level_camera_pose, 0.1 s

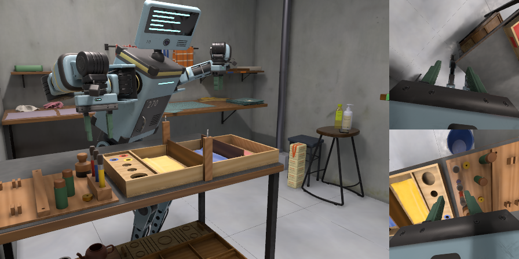R -282 200 843, 5 100 -7, -86 1 -51, 48. L 130 120 1617, 0 100 0, -41 0 -91, 60. Base. Camera 377, 0 21 98, 100 1 0
R430550461505600493414501449048 L533530654500600500459500409060 B500500500

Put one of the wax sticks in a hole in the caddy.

R419551456502600496414500449048 L532530654
